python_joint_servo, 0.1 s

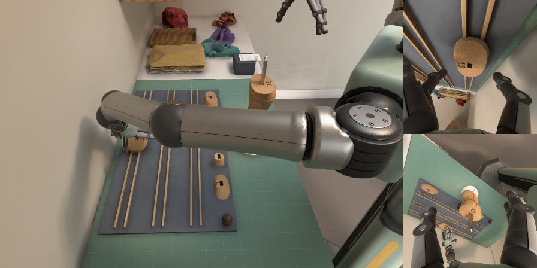R joints 167 35 -123 118 -82 60 -9, 369 -199 1254, -2 0 -100, -98 22 1, 126, tips 0 -76 145, 23 74 147, 0 74 147, -23 103 129. L joints 88 29 -114 47 -38 35 -15, 764 225 868, 27 -49 -83, 79 61 -10, 89, tips 0 55 145, 23 -102 129, 0 -52 147, -23 -99 132. Torso joints 721. Base. Camera 85 694 1575, 45 -59 -67, -80 -60 0
right.servo_j([2.909, 0.611, -2.153, 2.067, -1.424, 1.051, -0.151])
right.gripper.move(0.126)
right.move_thumb(0.000, -0.076, 0.145)
right.move_index(0.023, 0.074, 0.147)
right.move_middle(0.000, 0.074, 0.147)
right.move_ring(-0.023, 0.103, 0.129)
left.servo_j([1.538, 0.508, -1.996, 0.822, -0.666, 0.606, -0.270])
left.gripper.move(0.089)
left.move_thumb(0.000, 0.055, 0.145)
left.move_index(0.023, -0.102, 0.129)
left.move_middle(0.000, -0.052, 0.147)
left.move_ring(-0.023, -0.099, 0.132)
torso.move(0.721)
base.move(0.000, 0.000, 0.000)

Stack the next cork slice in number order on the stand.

right.servo_j([2.910, 0.612, -2.152, 2.068, -1.424, 1.052, -0.150])
right.move_index(0.023, 0.073, 0.147)
right.move_ring(-0.023, 0.102, 0.129)
left.servo_j([1.486, 0.465, -1.999, 0.747, -0.631, 0.618, -0.278])
left.gripper.move(0.085)
left.move_thumb(0.000, 0.053, 0.145)
left.move_index(0.023, -0.102, 0.130)
left.move_middle(0.000, -0.050, 0.147)
left.move_ring(-0.023, -0.103, 0.129)
